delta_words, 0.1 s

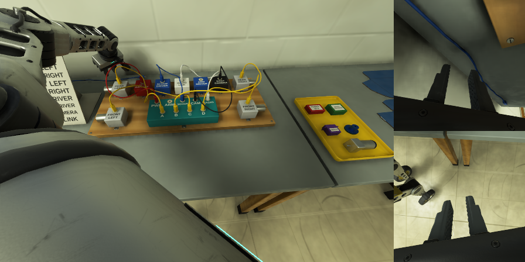R 509 249 -38, -11 95 28, 93 0 37, 21. L -420 397 657, -45 82 35, -62 0 -79, 29. Base. Head 35 53. Camera 450, 0 80 60, 100 0 0

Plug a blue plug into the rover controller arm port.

R right 0 L left 6 down 25 tipaway 0 B500500500 E500500
